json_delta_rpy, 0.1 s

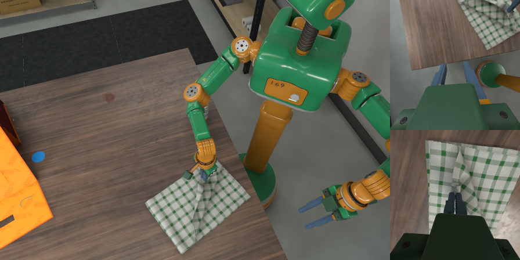R 423 -151 56, 1 1 -100, 41 91 1, 2. L 474 189 233, 28 -35 -89, -78 -63 0, 35. Camera 797 -2 1043, -47 -23 -85, -44 90 0

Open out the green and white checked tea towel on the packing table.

{"right": {"position": {"x": 0.4, "y": -4.4, "z": -1.4}, "grip": 0.44}, "left": {"position": {"x": 0.1, "y": -0.7, "z": 0.1}}}
